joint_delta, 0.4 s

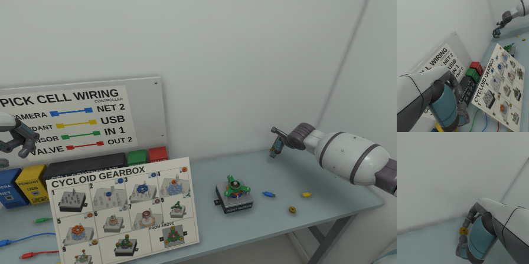R joints 19 68 -16 87 40 -50 75, 661 -700 920, 27 19 -94, 60 -80 1, 9, tips 24 36 133, 27 76 135, 8 55 80. L joints 109 63 -90 111 98 -59 -2, 642 217 1229, 0 0 -100, -65 76 0, 8, tips 24 -38 133, 26 -79 136, 9 -54 93. Torso joints 554. Base. Camera 127 -38 1553, 75 -35 -55, -42 -91 0

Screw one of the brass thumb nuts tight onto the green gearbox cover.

R453603468562808653154491t501505498i501495498m500500500 L503500501501499498501500t500500500i500500500m500499500 T499 B500500500
